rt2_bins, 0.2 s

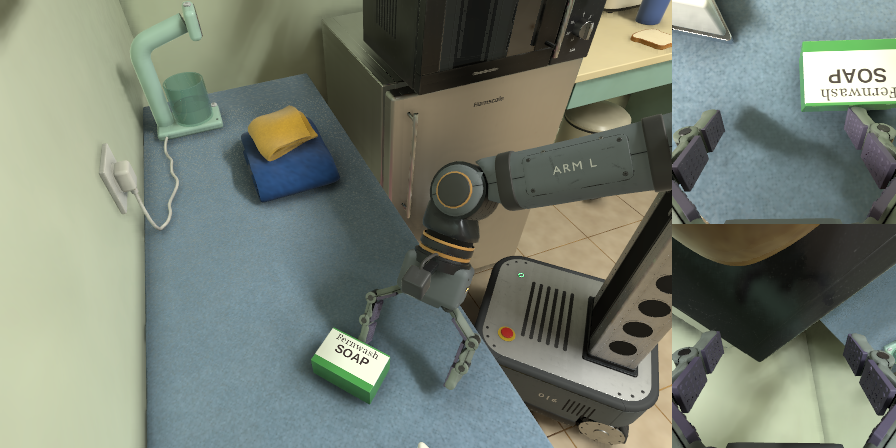R 665 -215 346, 12 0 -99, 0 100 0, 106. L 299 620 20, 6 61 -79, 100 -10 0, 106. Camera 232 881 533, 36 -62 -70, -89 -45 -6

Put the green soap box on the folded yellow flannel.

0 128 128 128 128 128 128 0 129 125 130 128 128 128 0
